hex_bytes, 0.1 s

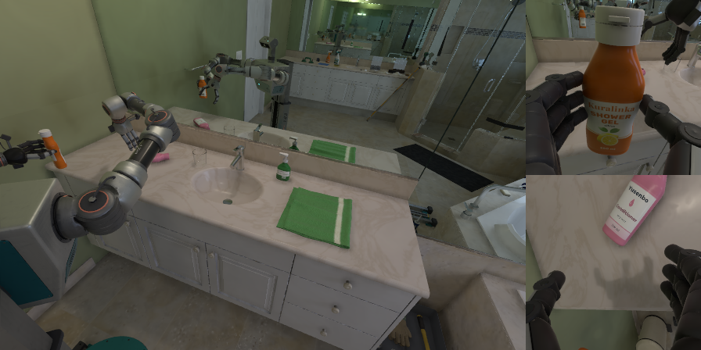R -667 593 1114, -20 88 43, 78 41 -48, 110, tips 0 -65 145, 23 63 146, 0 63 147, -23 63 146. L -934 586 947, 56 11 82, 83 0 -56, 57, tips 0 36 144, 23 -39 146, 0 -38 146, -23 -35 146. Base. Camera 795, 4 57 82, 100 -7 0

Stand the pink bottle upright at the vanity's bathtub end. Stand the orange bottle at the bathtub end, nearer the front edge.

81A82F81378477090E1F6800800800800800800800800800800800800800800800800800800AAF800800800800800800800800800800800800800800800
